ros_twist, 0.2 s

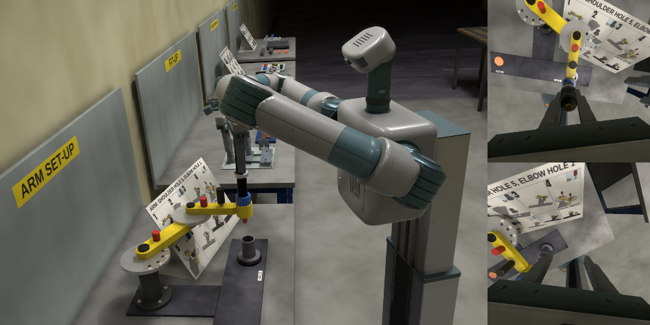R 374 -421 328, -9 13 -99, -82 -57 0, 78. L 409 -209 384, 0 0 -100, 1 -100 0, 32. Base. Camera 605 1090 985, -14 -90 -41, -98 19 -7

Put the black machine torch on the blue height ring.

right_twist: {linear: {x: 0.000, y: 0.000, z: 0.000}, angular: {x: 0.00, y: 0.00, z: 0.00}}
right_gripper: {position: 0.078}
left_twist: {linear: {x: -0.001, y: 0.003, z: -0.114}, angular: {x: 0.00, y: 0.00, z: 0.00}}
left_gripper: {position: 0.018}
cmd_vel: {linear: {x: 0.000, y: 0.000}, angular: {z: 0.00}}
